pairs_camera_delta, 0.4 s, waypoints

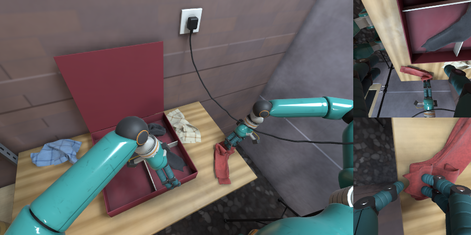R 264 131 825, -31 70 64, -84 12 -54, 28, tips 0 -22 146, 12 23 147, -12 23 147. L -24 159 564, 32 54 78, -27 -74 62, 109, tips 0 64 146, 12 -63 147, -12 -63 146. Base. Camera 1447, 8 -65 -75

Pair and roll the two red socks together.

R: position x=+6 y=+2 z=-6 rotation rx=-1.8 ry=-2.7 rz=+2.1 grip=+8 thumb thumb_x=+0 thumb_y=-3 thumb_z=-1 index index_x=+0 index_y=+4 index_z=+0 middle middle_x=+0 middle_y=+4 middle_z=+0 | L: position x=+0 y=+0 z=+0 grip=+1 thumb thumb_x=+0 thumb_y=+0 thumb_z=+0 index index_x=+0 index_y=+0 index_z=+0 middle middle_x=+0 middle_y=-1 middle_z=+1
